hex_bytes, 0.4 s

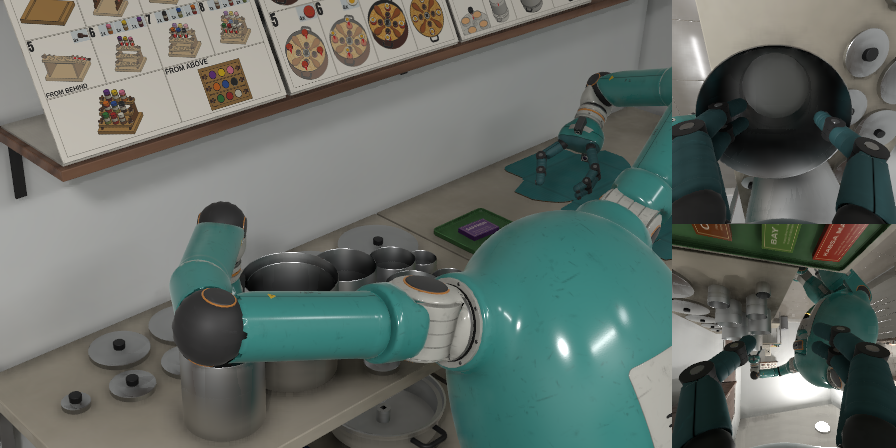R 452 922 1907, -44 58 -69, 85 1 -53, 62, tips 0 -40 145, 12 39 147, -12 39 147. L -170 988 1415, -5 100 5, -67 -7 74, 74, tips 0 43 146, 12 -48 146, -12 -48 146. Base. Camera 1110, 1 47 88, 100 -1 0

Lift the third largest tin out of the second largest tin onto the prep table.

80080080080080080081B8008008008008008008008008008018037BE8008008006DC8007F4800800800800800800800800800800
